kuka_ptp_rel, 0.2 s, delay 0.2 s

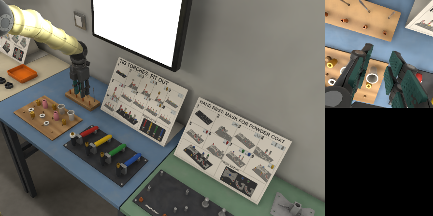R joints 145 -3 12 97 -6 -49 15, 765 -94 135, -1 0 -100, 0 -100 0, 32. Torso joints 555. Base. Camera 21 -1010 1026, 66 39 -64, 57 -81 10

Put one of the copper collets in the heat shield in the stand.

PTP_REL {A1 -0.18, A2 -0.03, A3 -0.01, A4 -0.27, A5 0.00, A6 -0.12, A7 -0.01}
